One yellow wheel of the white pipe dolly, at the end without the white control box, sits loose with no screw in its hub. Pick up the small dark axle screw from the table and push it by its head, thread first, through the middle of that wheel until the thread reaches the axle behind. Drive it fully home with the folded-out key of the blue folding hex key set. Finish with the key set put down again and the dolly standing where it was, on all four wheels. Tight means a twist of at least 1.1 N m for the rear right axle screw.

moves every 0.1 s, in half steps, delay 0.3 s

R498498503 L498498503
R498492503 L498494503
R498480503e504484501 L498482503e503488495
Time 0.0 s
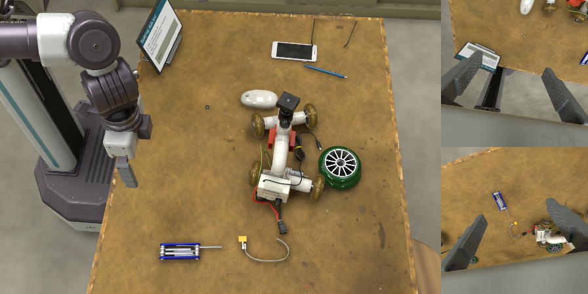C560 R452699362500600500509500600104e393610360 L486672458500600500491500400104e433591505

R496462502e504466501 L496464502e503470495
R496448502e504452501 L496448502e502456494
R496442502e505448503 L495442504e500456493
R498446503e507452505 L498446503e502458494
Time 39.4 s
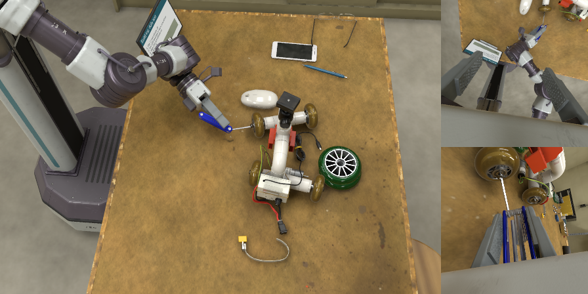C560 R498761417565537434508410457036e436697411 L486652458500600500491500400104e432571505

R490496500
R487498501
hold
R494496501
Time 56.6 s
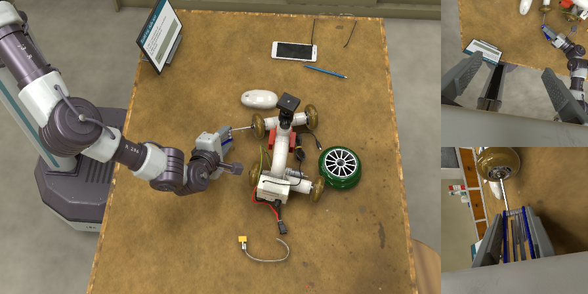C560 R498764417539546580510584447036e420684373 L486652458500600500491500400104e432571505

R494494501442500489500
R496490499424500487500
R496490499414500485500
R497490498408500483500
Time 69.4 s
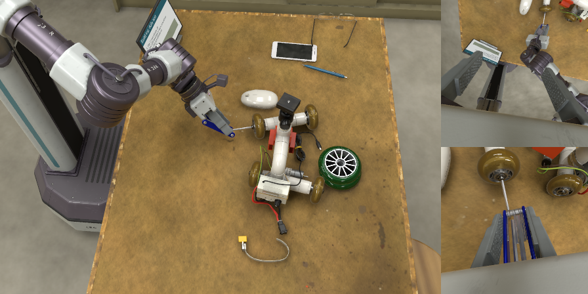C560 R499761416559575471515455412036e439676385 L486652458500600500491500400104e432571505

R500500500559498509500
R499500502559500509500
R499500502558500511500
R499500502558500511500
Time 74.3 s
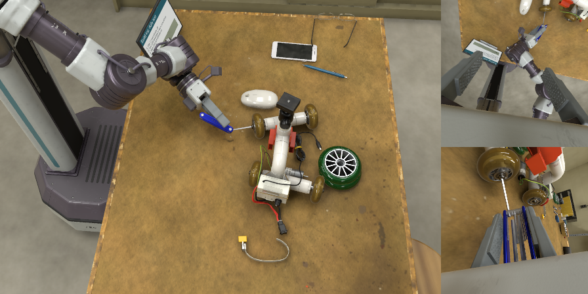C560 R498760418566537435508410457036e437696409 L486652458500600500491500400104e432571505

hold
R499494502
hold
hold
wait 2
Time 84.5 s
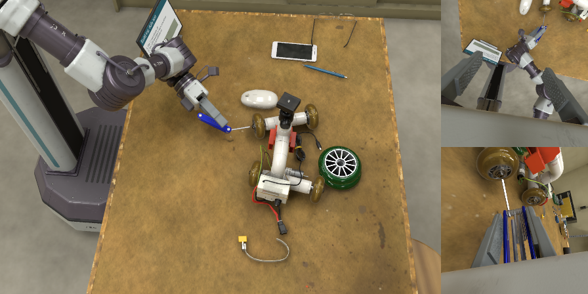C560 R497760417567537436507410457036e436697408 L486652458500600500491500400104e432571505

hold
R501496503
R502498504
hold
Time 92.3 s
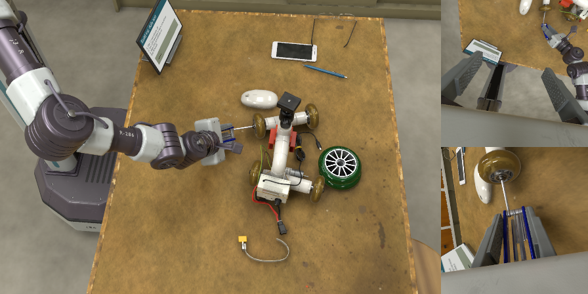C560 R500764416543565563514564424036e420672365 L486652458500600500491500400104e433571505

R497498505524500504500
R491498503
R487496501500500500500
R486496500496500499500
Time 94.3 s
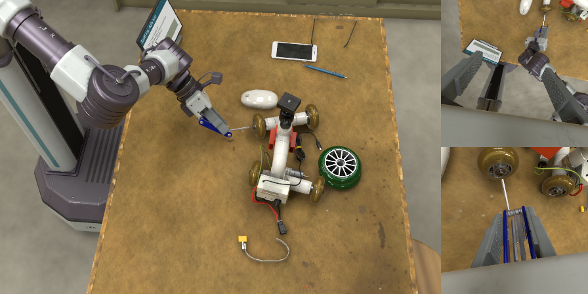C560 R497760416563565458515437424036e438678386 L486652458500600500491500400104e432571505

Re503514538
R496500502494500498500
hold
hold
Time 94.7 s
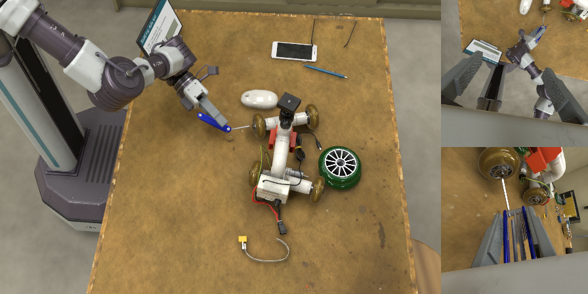C560 R497760418567537436508410456036e436696407 L486652458500600500491500400104e432571505

R502498501497502501500
R503498502494504501500
R503496502
R503496502
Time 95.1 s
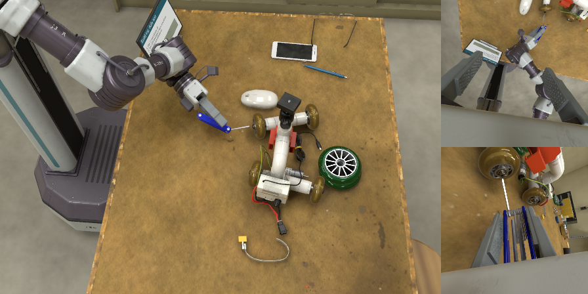C560 R497760418567537436508410457036e436697409 L486652458500600500491500400104e432571505

R503496499
R502498501
R501498503
R502496504
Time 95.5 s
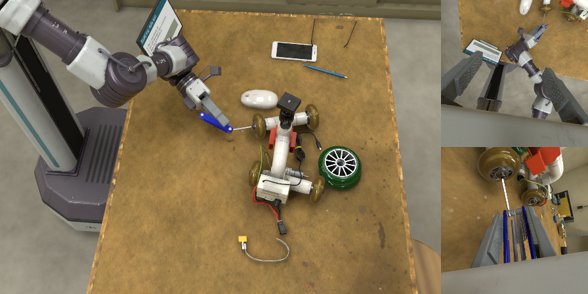C560 R498760418566535434508409459036e436697411 L486652458500600500491500400104e432571505

hold
hold
hold
hold
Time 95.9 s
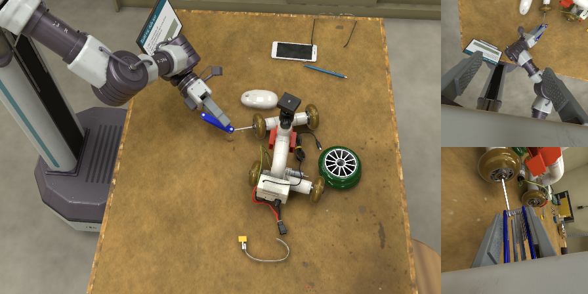C560 R499760418566536434508409459036e437696412 L486652458500600500491500400104e432571505

R496496502
R494496501
R490498500
R488498499
R490496500
hold
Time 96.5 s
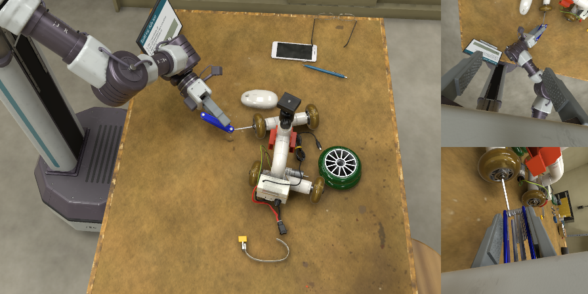C560 R499760418566536434508409459036e437696411 L486652458500600500491500400104e432571505

R496496502
hold
hold
R498496503
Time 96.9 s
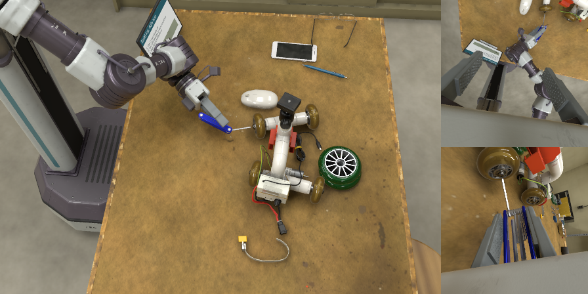C560 R497760418566536434508409459036e436697410 L486652458500600500491500400104e432571505

R499496504
R502496504
R503496502
R502496501
R502496501
R503496502
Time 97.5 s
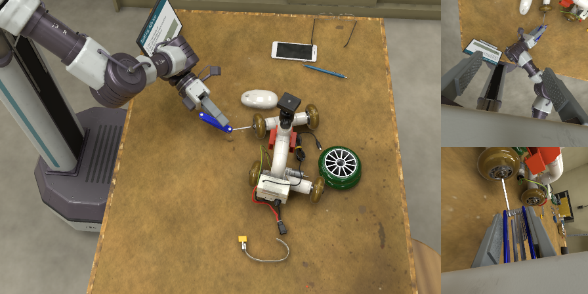C560 R498760418566536434508409459036e436697411 L486652458500600500491500400104e432571505

hold
hold
hold
hold
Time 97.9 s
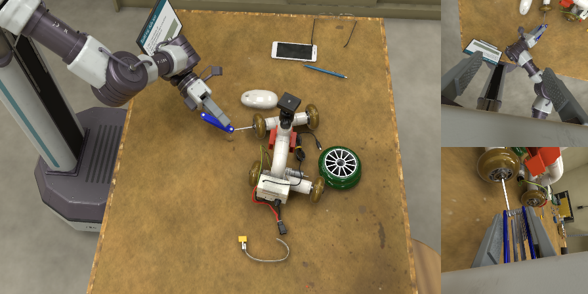C560 R499760418566536434508409459036e437696411 L486652458500600500491500400104e432571505

hold
R501498503
hold
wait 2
R498496503
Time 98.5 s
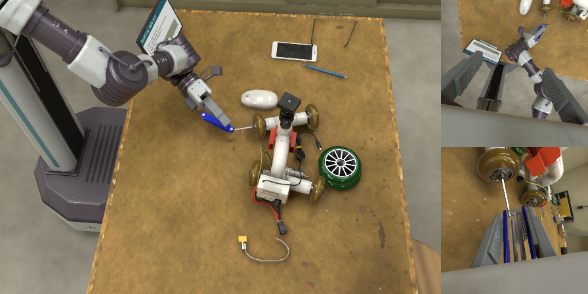C560 R499760418566536434508409459036e437696412 L486652458500600500491500400104e432571505

R493496503
R490496500
R488496499
R490496500
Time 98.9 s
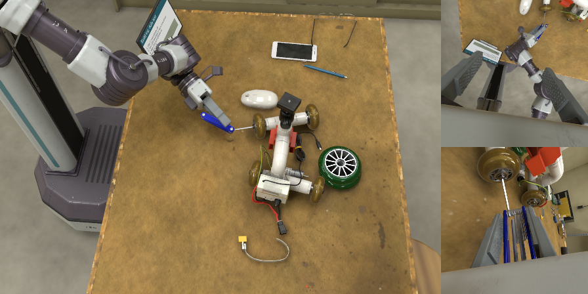C560 R499760418566536434508409459036e437696412 L486652458500600500491500400104e433571505

hold
hold
hold
R499496504
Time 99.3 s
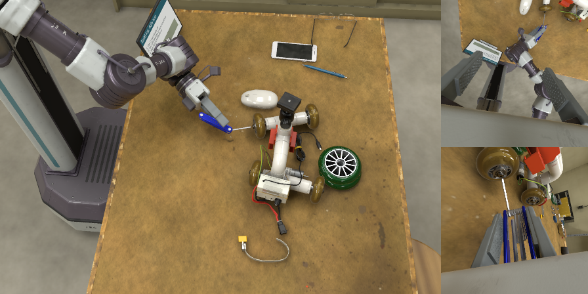C560 R497760418566536434508409459036e436697410 L486652458500600500491500400104e432571505

R501496506
R501496506
R502496504
R503496502
hold
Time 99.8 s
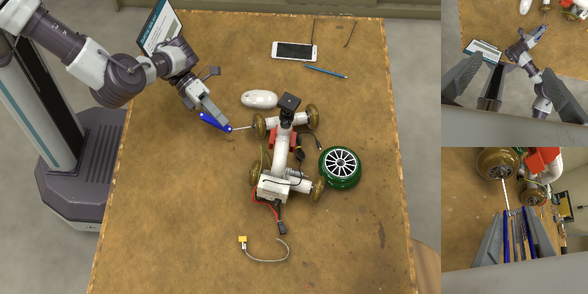C560 R498760418566536434508409459036e436697411 L486652458500600500491500400104e432571505

R502498501
R503498502
hold
hold
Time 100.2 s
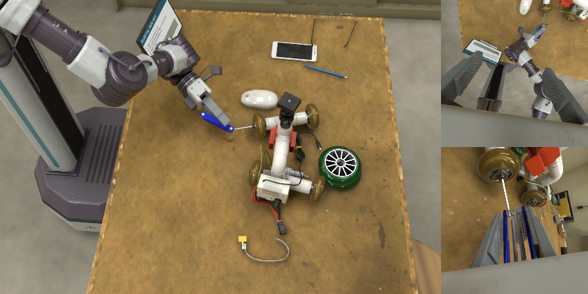C560 R499760418566536434508409459036e437697411 L486652458500600500491500400104e432571505

hold
hold
R496496502506500502500
R499496502515500503500
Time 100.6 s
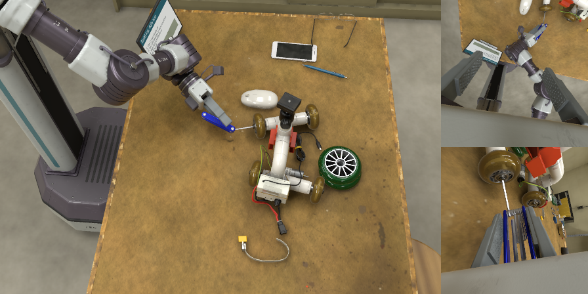C560 R500760418566536434508409459036e438696412 L486652458500600500491500400104e432571505

R500496500528500505500
R499496497537502506500
R499498497546502507500
R501498496550500508500
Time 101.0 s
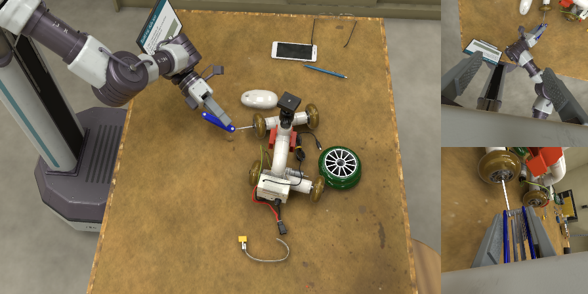C560 R499760418566538435509411456036e437695410 L486652458500600500491500400104e432571505

R499498497552500509500
R498498499553500512500e501420416
R498498499554500510500
R497500501554500510500
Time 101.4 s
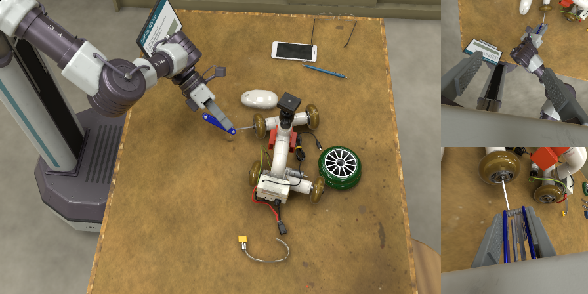C560 R500760417563560451513430430036e439687397 L486652458500600500491500400104e432571505

R497500501554500510500
R497500501554500510500
R498500499555498508500
R500500500555500508500
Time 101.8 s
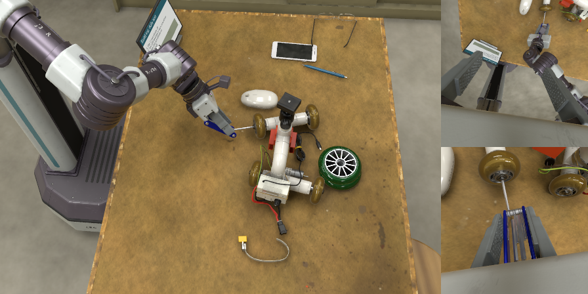C560 R500761417558578476516460410036e437673381 L486652458500600500491500400104e433571505

R500500500554500510500
R500500500554500510500
R500502500554500510500
R500502500552500509500
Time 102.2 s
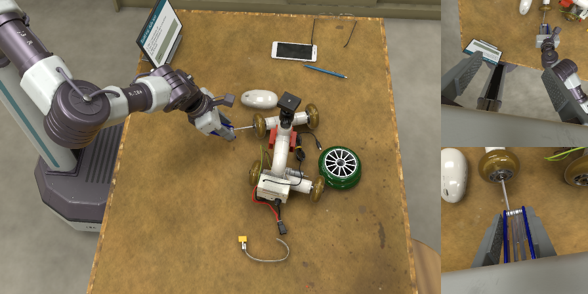C560 R500762416552585508518498402036e427668369 L486652458500600500491500400104e433571505

R499502502552502509500
R497502501552502509500
R499502502552500509500
R499500502552500509500
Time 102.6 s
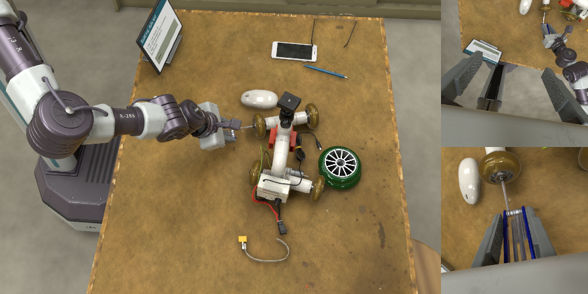C560 R500762416546580539517535408036e421670364 L486652458500600500491500400104e433571505

R498500503549502509500
R498500503545502509500
R497500505534500506500
R497498505522500503500
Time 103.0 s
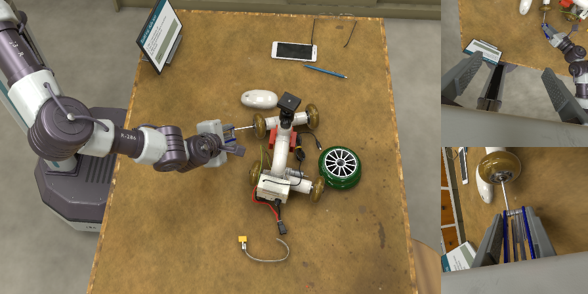C560 R500763416541563566514567427036e420676367 L486652458500600500491500400104e433571505

R493498503
R489496502500500500500
R486496500496500499500
R484496499493500500500
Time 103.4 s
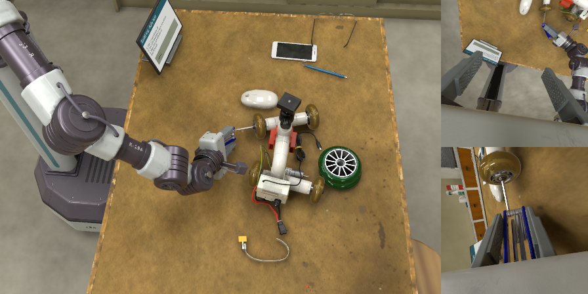C560 R500764416539546580510584446036e422684374 L486652458500600500491500400104e432571505

R488496499482500498500
R490494500467500495500
R493492503445500489500
R494492501425500485500
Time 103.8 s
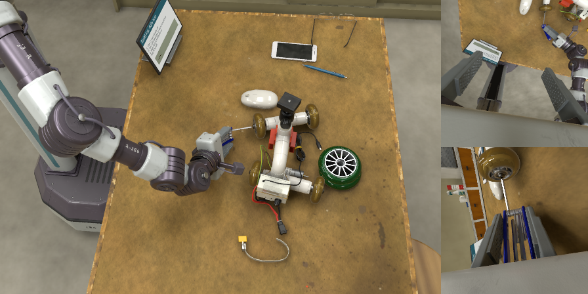C560 R498764416539547579510583445036e420683372 L486652458500600500491500400104e432571505

R496490502412500484500
R496490502406500485500e537458503
R498490503405500484500
R498490503403500482500
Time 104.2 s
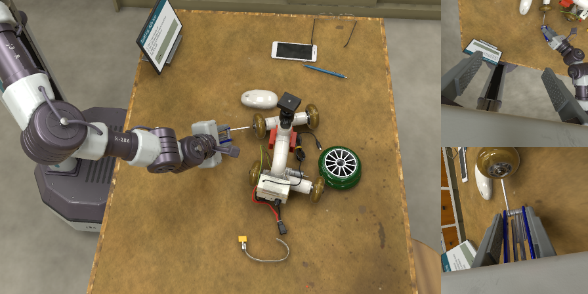C560 R497763416543569558515558420036e416674364 L486652458500600500491500400104e433571505

R498492503400500483500
R501490506397500481500e582570628
R503488509398500479500e548616654
R499492512400500480500e512640660
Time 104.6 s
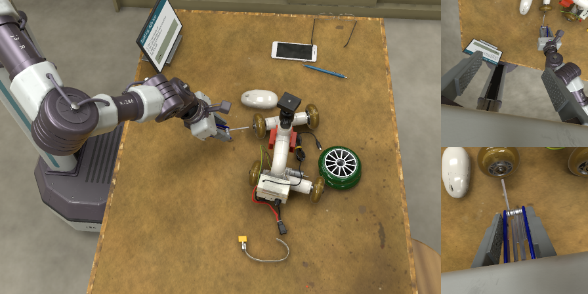C560 R497762416552585505518495402036e426669367 L486652458500600500491500400104e433571505

R495496514410502483500e495618646
R492498512431502487500e497568611
R494496508455502491500
hold
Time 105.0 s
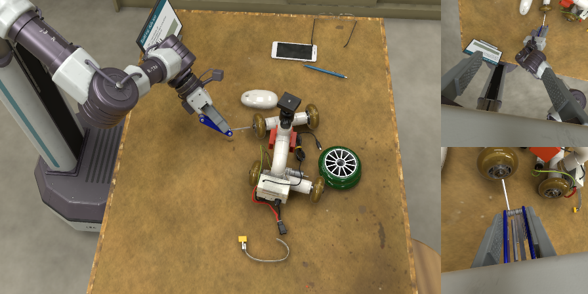C560 R497760416562566458515438423036e436688394 L486652458500600500491500400104e432571505

hold
R494500501500500500500
hold
R496498502
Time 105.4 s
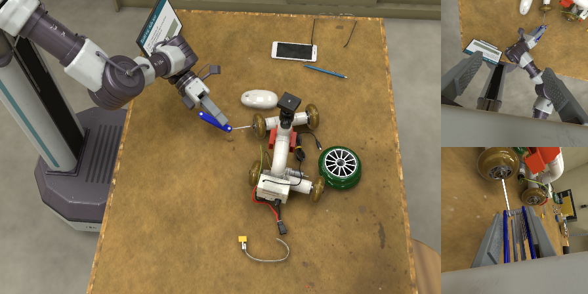C560 R497760418566537435508410457036e435697409 L486652458500600500491500400104e432571505

R501496503498500499500
R505496503496500499500
R505498503
R503498502
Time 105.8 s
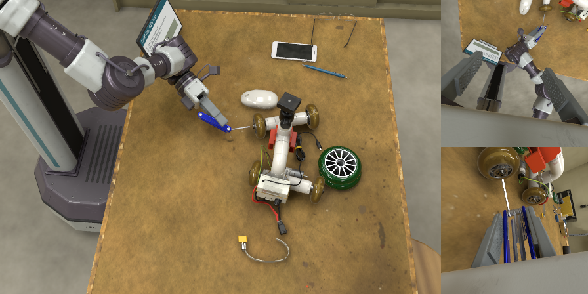C560 R497760418566537435508410457036e435697409 L486652458500600500491500400104e432571505

R502496501
R502496501
R502496501
R502496504
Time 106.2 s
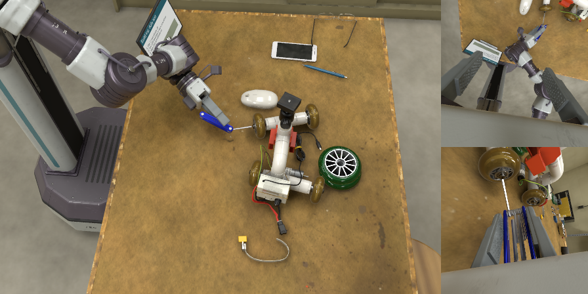C560 R498760418566536434508409458036e436697411 L486652458500600500491500400104e432571505

hold
hold
R501498503
hold
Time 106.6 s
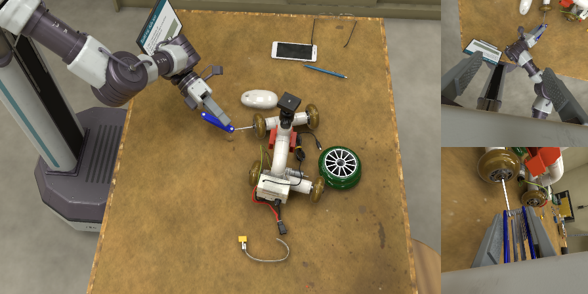C560 R499760418566536434508409458036e437696411 L486652458500600500491500400104e432571505

hold
hold
R497496501
R494496501
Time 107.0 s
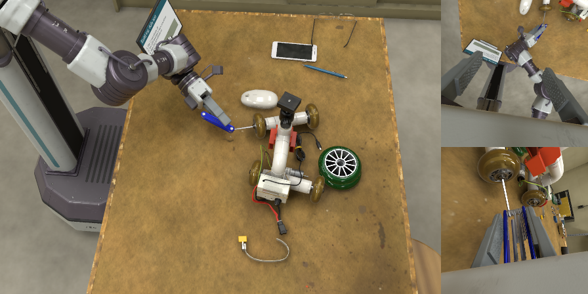C560 R499760418566536434508409458036e437696412 L486652458500600500491500400104e433571505

R490496500
R487498501
R488496499
hold
hold
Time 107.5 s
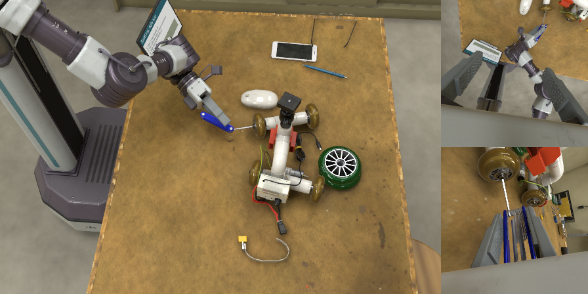C560 R498760418566536434508410458036e437697411 L486652458500600500491500400104e433571505

R498498503
hold
hold
R499496504
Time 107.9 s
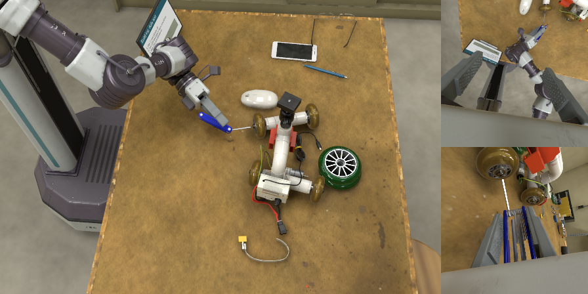C560 R497760418566536434508409458036e436697410 L486652458500600500491500400104e432571505

R501498506
R501498506
R503496502
hold
R502496501
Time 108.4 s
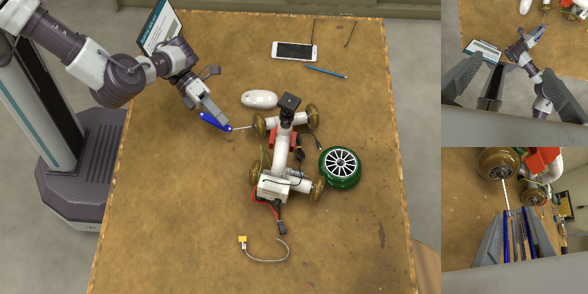C560 R498760418566536434508409458036e436697411 L486652458500600500491500400104e432571505

R501498503500498500500
R502496504
R501496503
hold
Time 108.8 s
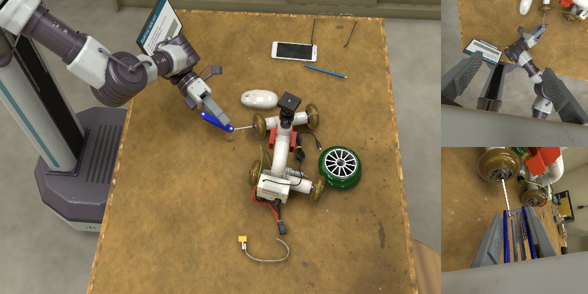C560 R499760418566536434508409458036e437697411 L486652458500600500491500400104e432571505

hold
R499496502507500500500
R502496501516500501500
R501496498528500505500
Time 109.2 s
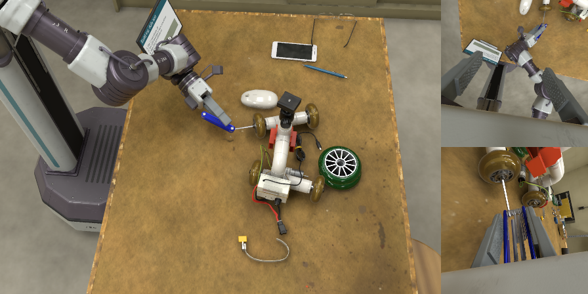C560 R499760418566536435508410458036e437696411 L486652458500600500491500400104e432571505

R501498498537500506500
R499498497545500509500
R499498497549502509500
R499498497554502510500
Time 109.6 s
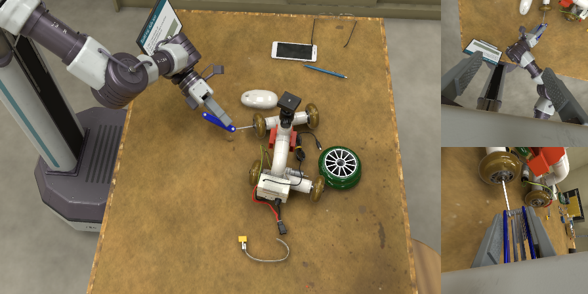C560 R500760418566544439510415449036e438694407 L486652458500600500491500400104e432571505

R498498496554500510500
R497498498554500510500
R497500501554500510500
R497500501554500510500
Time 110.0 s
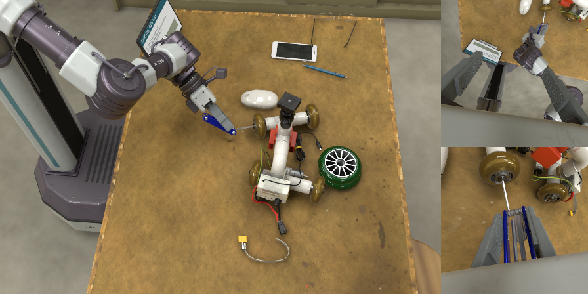C560 R500760417563563454514433427036e440682393 L486652458500600500491500400104e432571505

R497500501554498510500
R500498500552498509500
R500498500554500510500
R500500500554500510500
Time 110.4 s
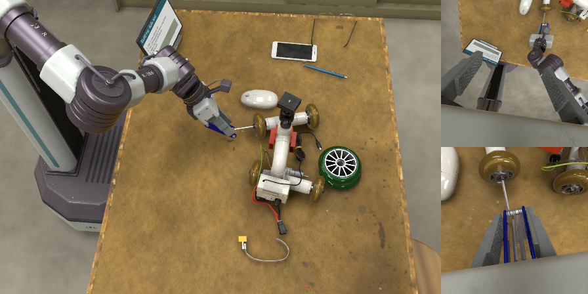C560 R500761417557581485517470406036e435669377 L486652458500600500491500400104e432571505

R500502500552500509500
R498502499552500509500
R498502499554502510500
R498502499552502509500
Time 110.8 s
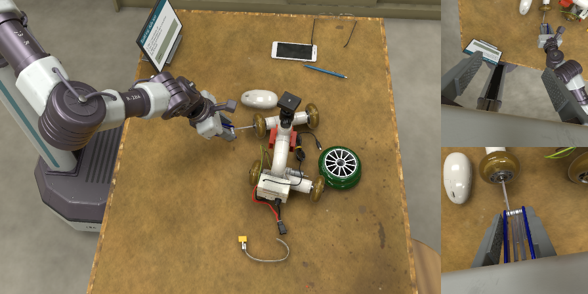C560 R500762416551585516518508402036e426667367 L486652458500600500491500400104e432571505

R499502502552502509500
R499502502552500509500
R498502503552500509500
R498500503549500509500
